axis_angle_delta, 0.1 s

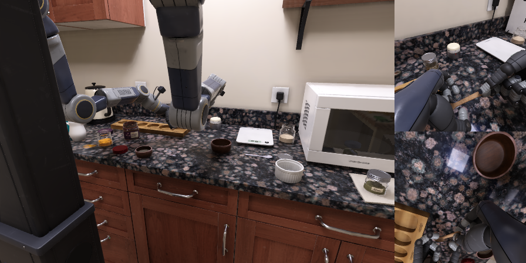R 536 -30 105, 21 89 -40, -16 -38 -91, 0, tips 15 40 124, 16 55 125, 6 45 63, -10 41 57, -22 41 52. L 552 18 78, -12 -54 -83, -98 21 0, 19, tips 17 -23 107, 17 -69 108, 6 -45 69, -10 -40 62, -22 -40 56. Base. Camera -315 -395 409, 88 33 -35, 35 -94 -1

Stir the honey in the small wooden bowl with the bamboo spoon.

right position: 0.0 0.0 0.0; gripper: 0.1; thumb: 0.2 0.9 -0.3; index: 0.1 -0.9 -0.3; middle: 0.0 0.0 0.0; ring: 0.0 0.1 -0.1; little: 0.0 0.0 0.0
left position: 0.0 0.0 0.0; gripper: 2.3; thumb: 0.0 0.2 -0.1; index: 0.0 -0.4 0.0; middle: 0.0 0.1 0.5; ring: 0.0 -0.1 0.2; little: 0.0 0.0 0.2
base: 0.0 0.0 0.0
